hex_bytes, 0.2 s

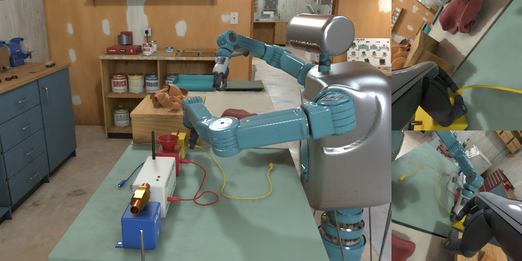R 102 348 1553, 0 100 0, -41 0 -91, 12, tips 17 27 106, 18 66 108, 6 43 74. L -15 541 1410, -16 99 2, -12 0 -99, 1, tips 18 -35 105, 18 -57 107, 7 -45 62. Camera 570, 0 32 95, 100 0 0

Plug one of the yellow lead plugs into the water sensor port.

7FF801800800800800DE08008008008008008008008008007F5800802800800800FFF8067CE7EC80F8247E7800800800
